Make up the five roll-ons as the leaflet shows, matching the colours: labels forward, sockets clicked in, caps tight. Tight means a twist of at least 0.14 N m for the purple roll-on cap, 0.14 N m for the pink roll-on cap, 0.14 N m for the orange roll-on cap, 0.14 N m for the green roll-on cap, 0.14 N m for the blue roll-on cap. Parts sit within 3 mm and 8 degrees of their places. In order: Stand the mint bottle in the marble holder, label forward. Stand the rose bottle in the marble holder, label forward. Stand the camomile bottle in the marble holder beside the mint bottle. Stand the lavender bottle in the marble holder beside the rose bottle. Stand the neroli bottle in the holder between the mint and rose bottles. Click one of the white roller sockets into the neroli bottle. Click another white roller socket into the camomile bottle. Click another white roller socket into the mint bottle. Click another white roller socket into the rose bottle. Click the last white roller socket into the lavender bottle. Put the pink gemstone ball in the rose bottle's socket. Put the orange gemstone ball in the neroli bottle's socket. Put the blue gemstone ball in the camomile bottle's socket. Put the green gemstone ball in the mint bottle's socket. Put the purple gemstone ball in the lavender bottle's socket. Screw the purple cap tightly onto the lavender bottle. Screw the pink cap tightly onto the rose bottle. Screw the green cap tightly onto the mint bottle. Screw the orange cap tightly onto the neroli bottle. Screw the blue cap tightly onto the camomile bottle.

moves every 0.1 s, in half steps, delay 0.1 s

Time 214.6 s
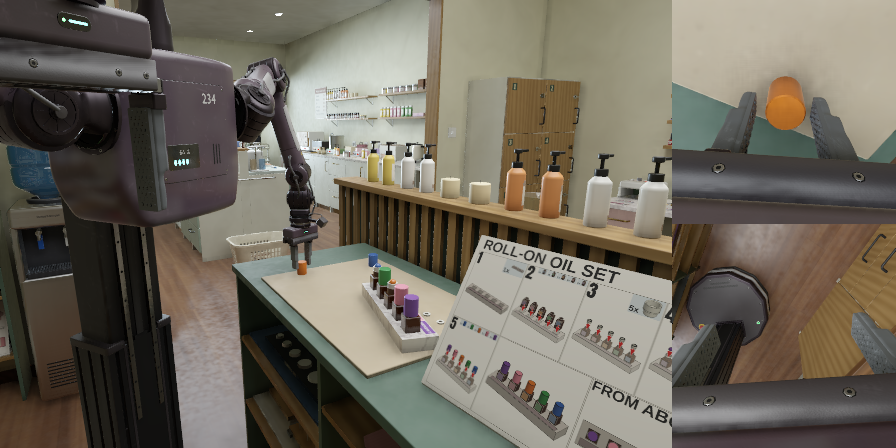C514 R458518316500600500457500410110e387447338 L472614576500600500434500425044e452472564

hold
hold
hold
L499500498500500500477
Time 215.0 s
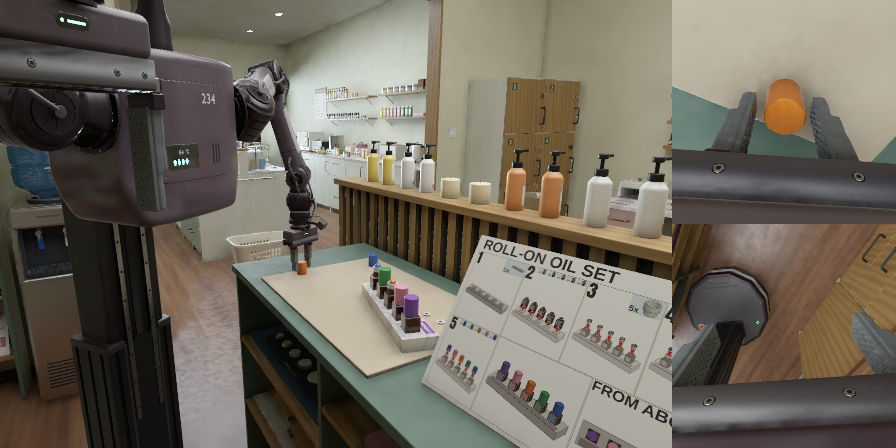C514 R458518316500600500457500410110e387447338 L472615576500600500434500425044e452473564

hold
hold
hold
hold
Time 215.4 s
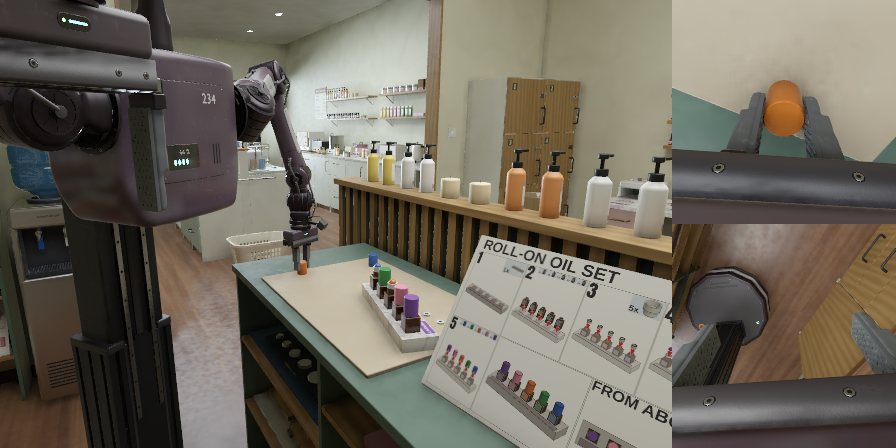C514 R458518316500600500457500410110e387447338 L472615576500600500434500425030e452473564

hold
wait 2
L499472498500498500500
L502444495500492500500
L510426483500474500500
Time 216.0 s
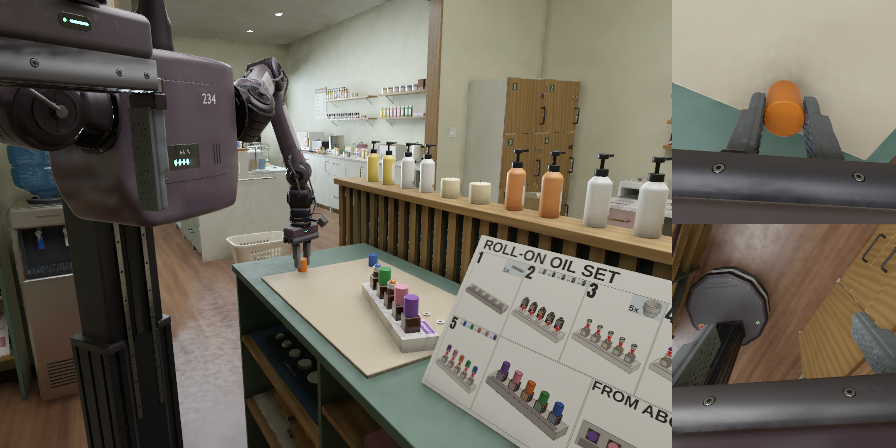C514 R458518316500600500457500410110e387447338 L472611576500600500435500424030e451471563

L521418466500456500500e450450472
L531426453500438500500e452466476
L540444443500424500500e463484487
L543462440500418500500e478502498
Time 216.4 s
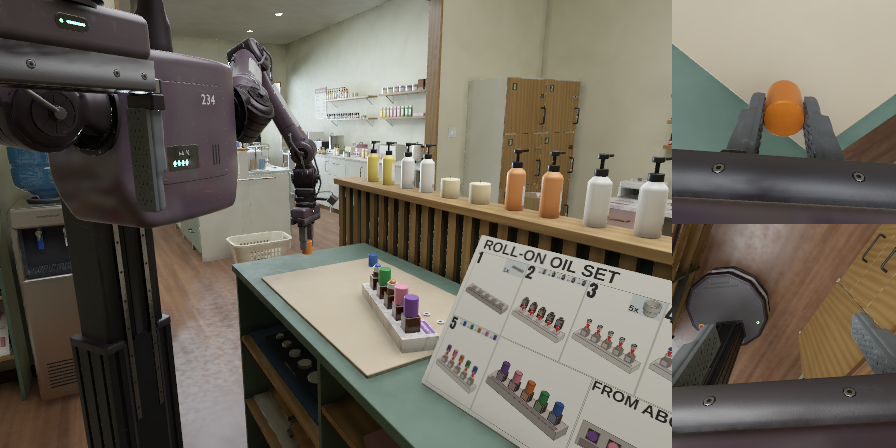C514 R458518316500600500457500410110e387447338 L478595567500600501469501405030e441461558

L546476441498416501500e490516508
L546484441497416499500e499526513
L544490442500416500500e511530517
L543492440500416500500e518534519
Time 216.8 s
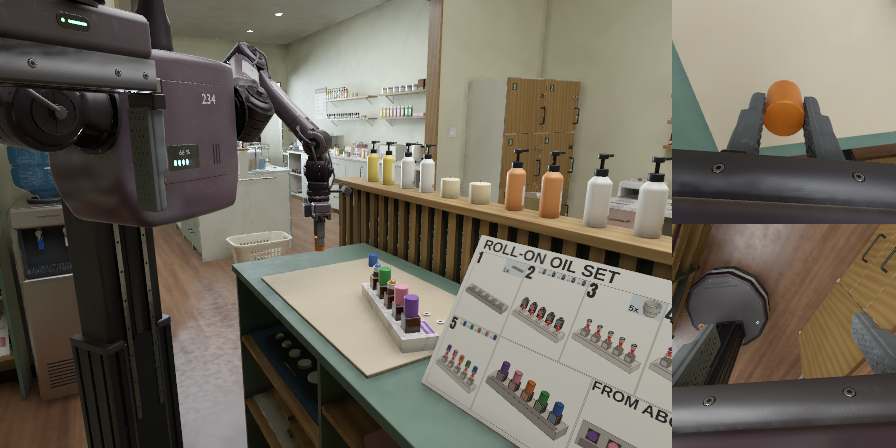C514 R458518316500600500457500410110e387447338 L488590554500600500532500405030e438464559

L544492437500414500500e527538519
L545494439500414500500e536540520
L543494440500416500500e542540520
L543494440500416500500e548540518
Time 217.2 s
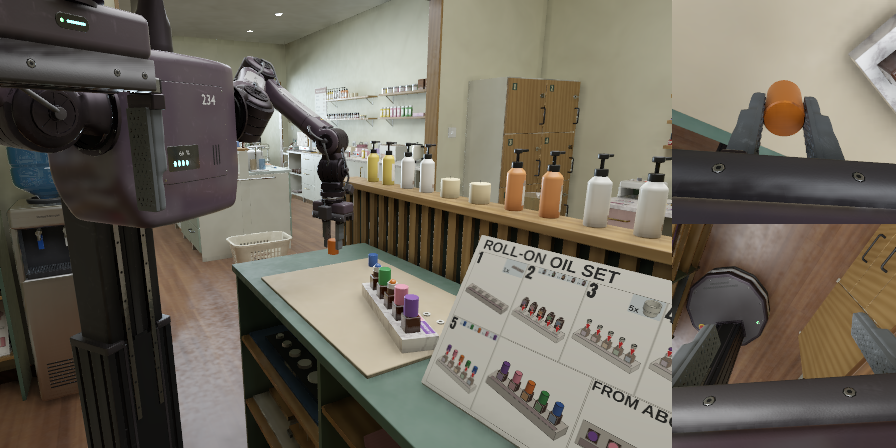C514 R458518316500600500457500410110e387447338 L499588540500600500583500445030e444472563

L543494440500416500500e555542513
L543492440500416500500e559544509
L543492440500416500500
L545492439500414500500
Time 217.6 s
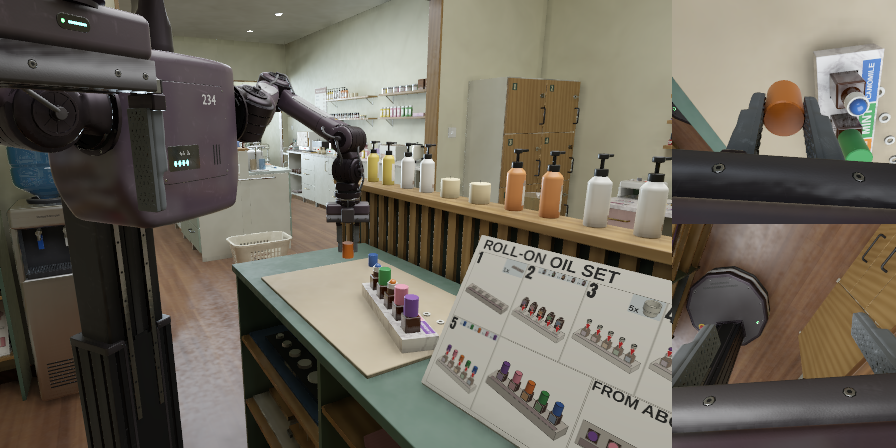C514 R458518316500600500457500410110e387447338 L507587528500600500600500497030e455481566

L543494440500414500500
L543494440500416500500
L544494442500416500500
L543494440500416500500
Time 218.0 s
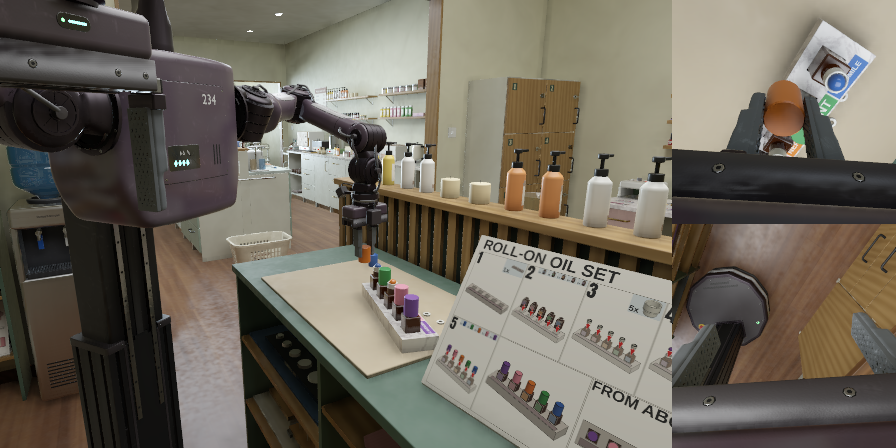C514 R458518316500600500457500410110e387447338 L519585513500600500576500565030e471490565

L543496440499416498500
L543498440499416498500
L540500443500418500500
L532506455500434500500
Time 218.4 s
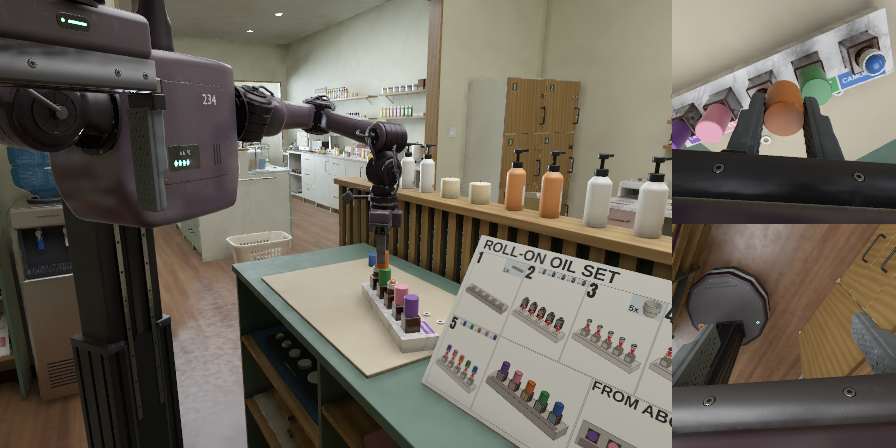C514 R458518316500600500457500410110e386447338 L529585500500600500521500598030e486498559

L522512468500454500500
L509508484500476500500
L500502496499492498500
hold
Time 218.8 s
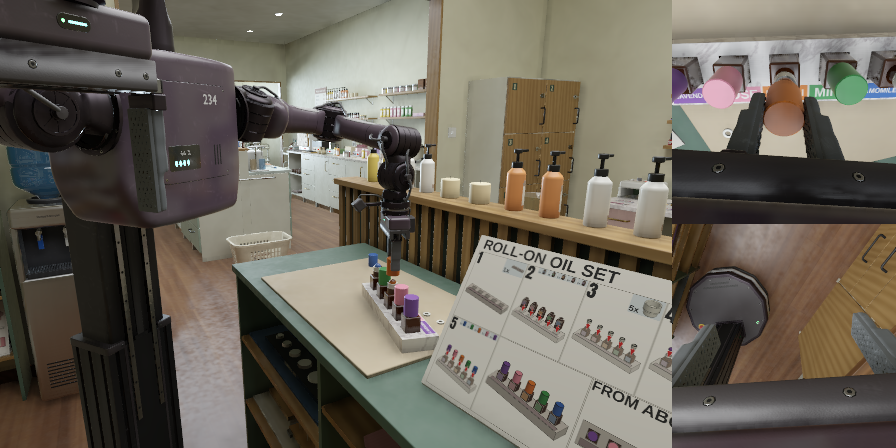C514 R458518316500600500457500410110e386447338 L533587494500600500492500600030e495503553

L497498503
L499500503500498500500
L498508501500484500500
L498518501500472500500
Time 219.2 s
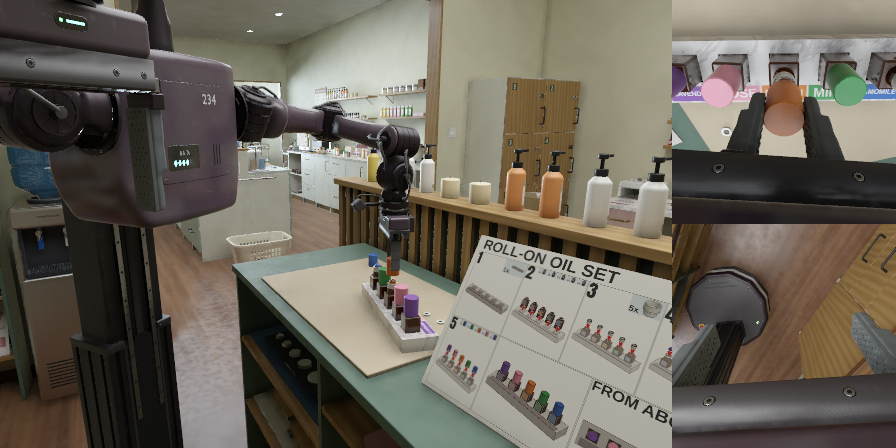C514 R458518316500600500457500410110e386447338 L533587494500600500489500599030e494502554

L498520501500476500500
L496520501500488500500
L496522501
L498524501
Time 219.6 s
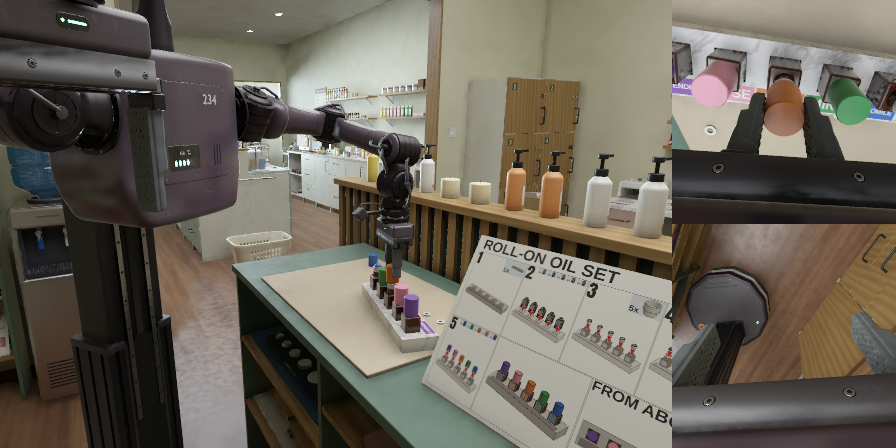C514 R458518316500600500457500410110e386447338 L533592494500600500475500597030e495504553

L498526501
L498526501
L498516501
hold
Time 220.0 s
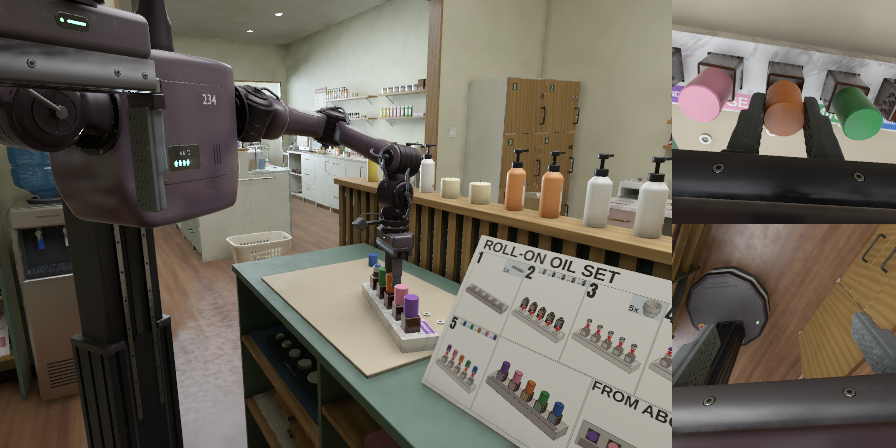C514 R458518316500600500457500410110e386447338 L533597494500600500475500597030e495505553

hold
hold
L498504501500528500500
L498504501500560500500e507496495
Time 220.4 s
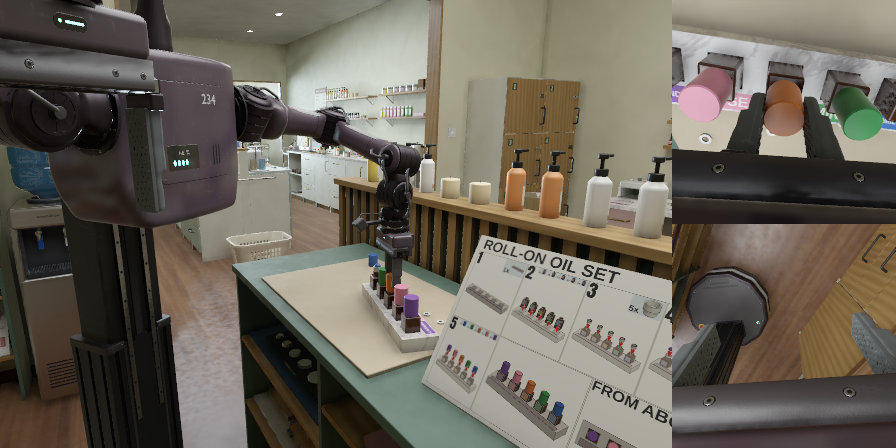C514 R458518316500600500457500410110e386447338 L533597494500600500478500598030e495505553

L496504501500582500500
L496504501500596500500
L496504501500604500500
L498504501500606500500
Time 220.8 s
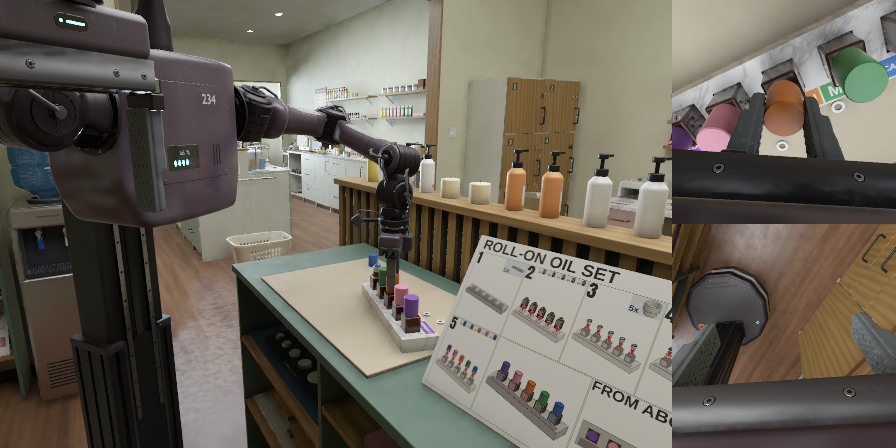C514 R458518316500600500457500410110e386447338 L533597494500600500532500595030e496504552

L498504501500604500500
L496504501500604500500
L498504501500604500500
L499504503500604500500
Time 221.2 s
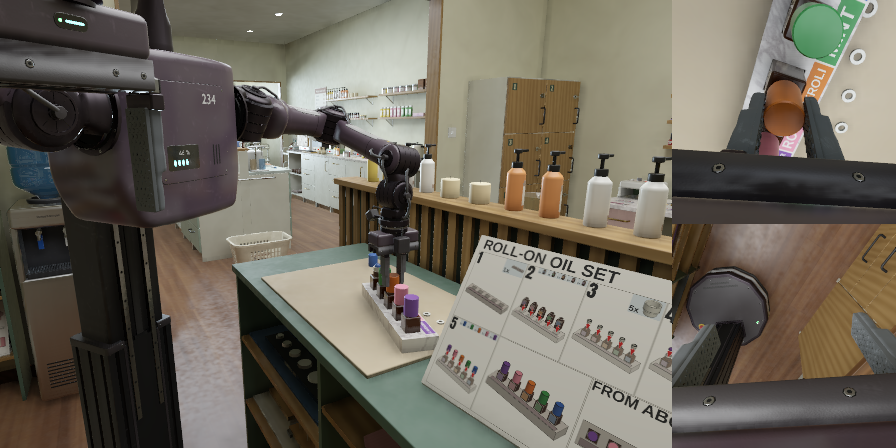C514 R458518316500600500457500410110e386447338 L533597494500600500594500534030e496504552

L499504503500606500500
L499504503500606500500
L499502503502604499500
L499502503499604498500
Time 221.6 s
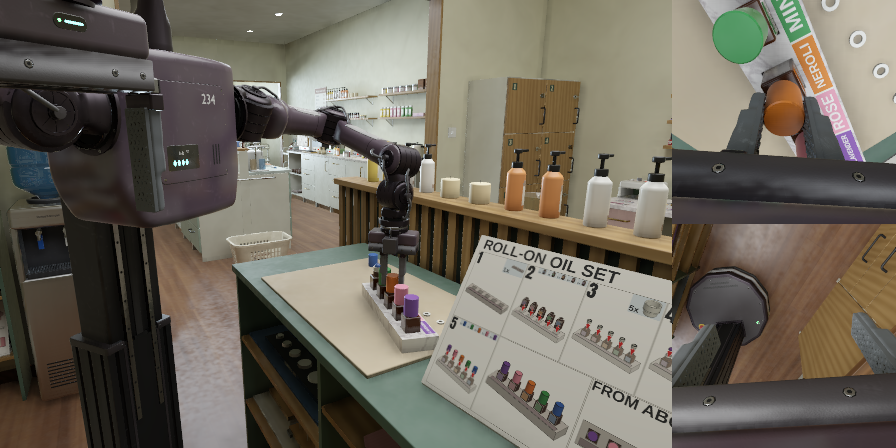C514 R458518316500600500457500410110e386447338 L533597494500600500590500456030e496505552

L498502501499606498500e504492499
L498502501500606500500
L498502501500604500500
L498502501499604498500
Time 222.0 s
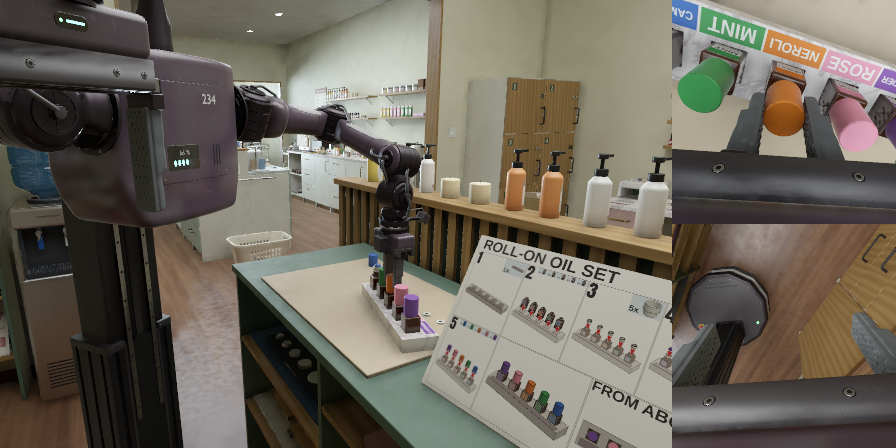C514 R458518316500600500457500410110e386447338 L533598494500600500531500405030e496504552

L498502501500606500500
L500502500500604500500
L498502501500604500500
L498502501500604500500
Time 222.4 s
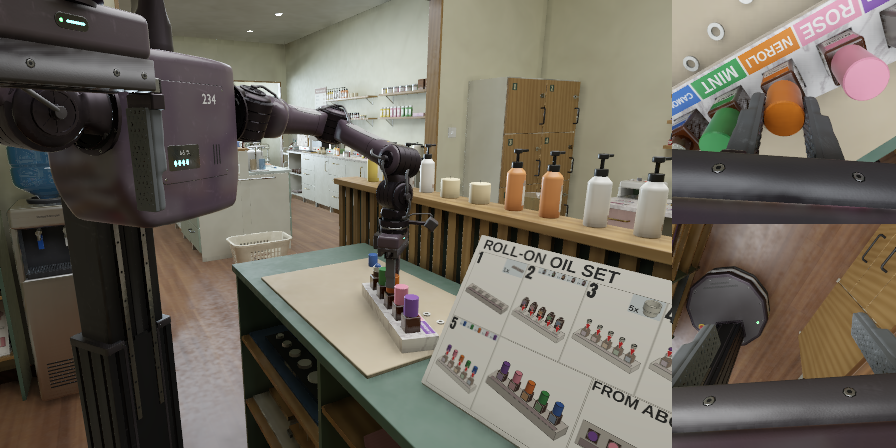C514 R458518316500600500457500410110e386447338 L533598494500600500454500411030e496504552

L498502501500606500500
L498500501498606501500
L498500501498604501500
L498500501500604500500
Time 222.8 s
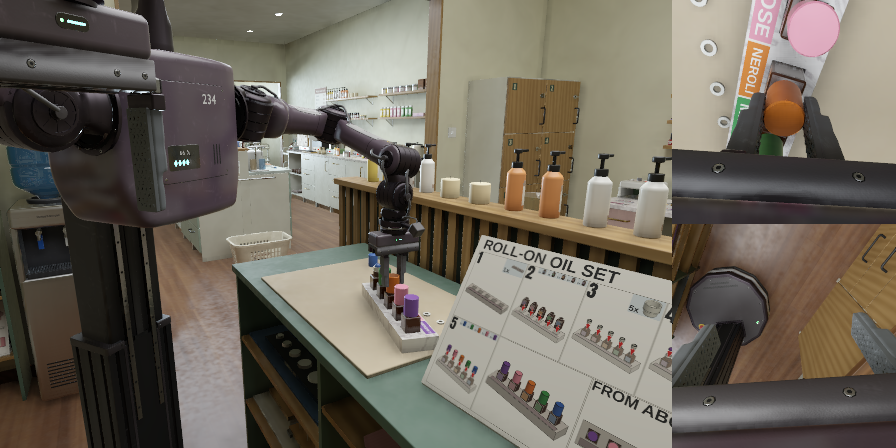C514 R458518316500600500457500410110e386447338 L533598494500600500404500472030e496504552

L497500499500604500500
L497500499500600500500
L498500501500584500500
L498500501498562501500e504494499
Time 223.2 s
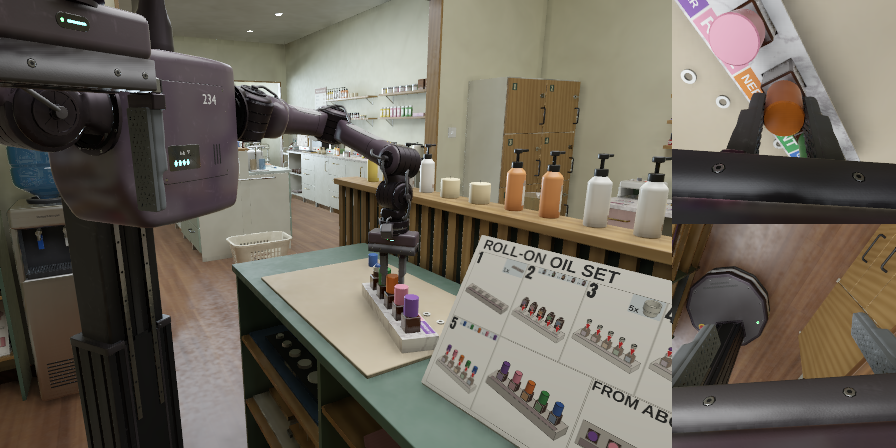C514 R458518316500600500457500410110e386447338 L533598494500600500408500539030e496504552

L498500501498534501500
hold
hold
L498500501500500500514
